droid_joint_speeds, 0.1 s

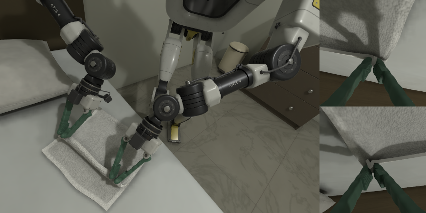R joints 64 56 -81 109 9 -71 102, 532 -419 63, 57 -33 -75, 52 85 2, 3. L joints 78 -12 -85 51 -5 -40 67, 644 -217 63, 59 -39 -71, 52 85 -3, 3. Torso joints 318. Camera 819 -174 562, -70 9 -71, -8 98 20

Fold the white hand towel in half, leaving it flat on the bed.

[-0.01, -0.01, 0.02, -0.02, -0.02, 0.01, 0.00, 1.00, 0.00, -0.02, 0.00, -0.06, 0.00, 0.04, -0.01, 1.00, 0.000]
